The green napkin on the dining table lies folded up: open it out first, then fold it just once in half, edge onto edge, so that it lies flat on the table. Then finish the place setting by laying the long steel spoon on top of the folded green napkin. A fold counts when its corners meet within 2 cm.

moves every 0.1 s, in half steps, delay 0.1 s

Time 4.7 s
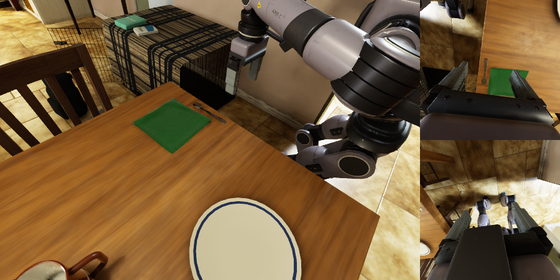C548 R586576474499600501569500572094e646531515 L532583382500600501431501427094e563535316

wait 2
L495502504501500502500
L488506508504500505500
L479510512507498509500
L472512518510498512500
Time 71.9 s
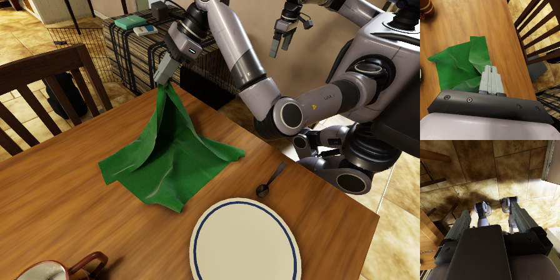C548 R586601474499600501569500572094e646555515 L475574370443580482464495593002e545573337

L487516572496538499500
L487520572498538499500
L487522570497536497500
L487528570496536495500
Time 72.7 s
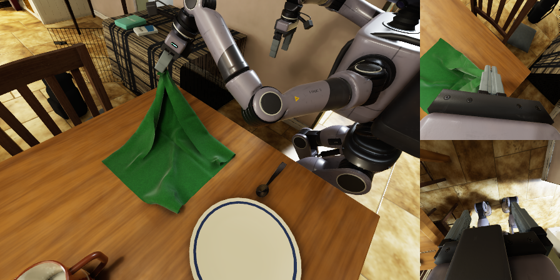C548 R586601474499600501569500572094e646555515 L470584400447584508517501599002e540577350

L489558563496532485500
L492560558496532487500
L492562552497528490500
L494564543498522494500
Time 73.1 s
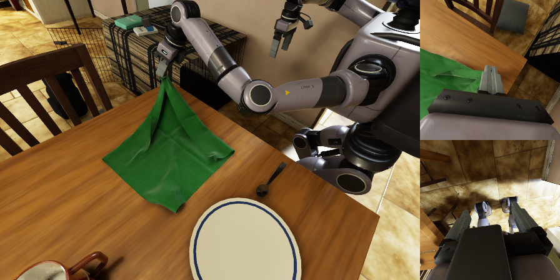C548 R586601474499600501569500572094e646555515 L468597414460590516540501592002e537579360

L494564539499518498500
L495564535500518500500
L495564533500516500500
L496564530500516500500
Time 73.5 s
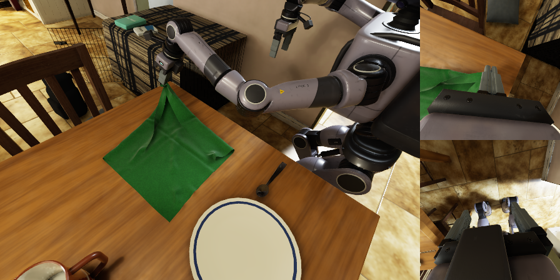C548 R586601474499600501569500572094e646555515 L467610422465591521553501585002e537583365

L496562530500516500500
L496550524502512499500
L497536518502508499500
L498518509
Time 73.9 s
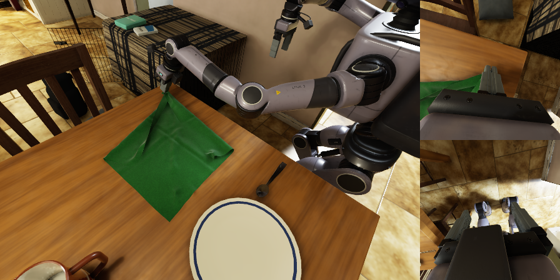C548 R586601474499600501569500572094e646555515 L466623428468592525562500579002e538587369

hold
L500500500500502500500
hold
hold
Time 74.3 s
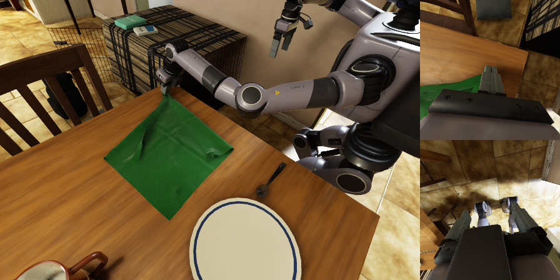C548 R586601474499600501569500572094e646555515 L466625430469591526564500577002e538588370

hold
hold
L500500500500500500522
hold
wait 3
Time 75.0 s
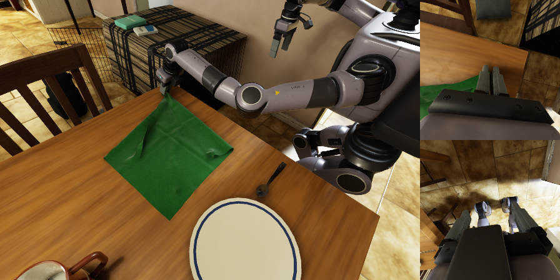C548 R586601474499600501569500572094e646555515 L466625430469591526564500577023e538588370

hold
L500490500
L500472500
L504456493500496500500
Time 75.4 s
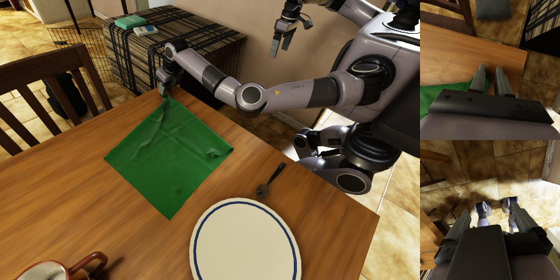C548 R586601474499600501569500572094e646555515 L466624430469591526564500577024e538588370

L513452480500488500500
L523462464501480502500
L533480449501472502500
L539494441500466500500
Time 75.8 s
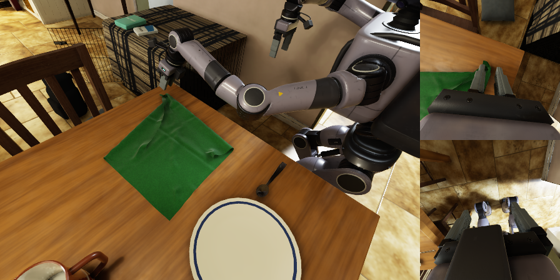C548 R586601474499600501569500572094e646555515 L469615424465591523555500583024e538586365

L543500438499464498500
L542500436500462500500
L542500434500462500500
L542500436500464500500
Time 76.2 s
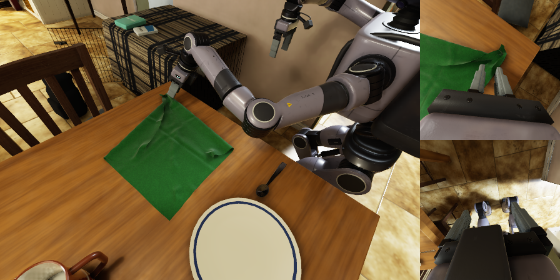C548 R586601474500600501569500572094e646555515 L478615411460591513531501595024e541586350

L542500436499464498500
L542500436499462498500
L540500437500462500500
L542500436500464500500
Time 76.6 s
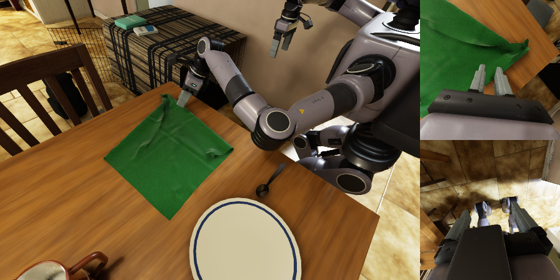C548 R586601474500600501569500572094e646555515 L487615397458591501505501600024e545584338

L542500436500464500500
L542502436500464500500
L544504434500464500500
L548506428500464500500
